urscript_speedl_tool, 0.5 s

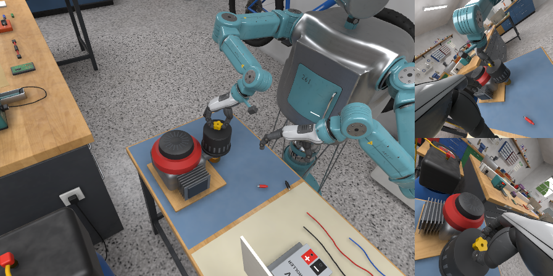R 63 637 673, 1 100 0, -98 1 19, 26, tips 16 26 124, 22 67 125, 4 67 125. L 257 592 514, -10 99 3, 94 10 -32, 96, tips 15 21 118, 21 -115 119, 4 -116 120. Base. Camera 846, 3 72 69, 100 -4 0

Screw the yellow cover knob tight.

speedl(in_tool([0.001, 0.003, 0.000, 0.00, 0.00, 0.71]), a=5) # right
rq_move(176) # right
set_thumb([-0.001, -0.027, 0.006]) # right
set_index([0.001, 0.023, 0.004]) # right
set_middle([0.000, 0.013, 0.002]) # right
speedl(in_tool([0.000, 0.000, 0.000, 0.00, 0.00, 0.00]), a=5) # left
rq_move(0) # left
set_thumb([0.000, 0.000, 0.000]) # left
set_index([0.000, 0.000, 0.000]) # left
set_middle([0.000, 0.000, 0.000]) # left
set_base([0.000, 0.000, 0.000])
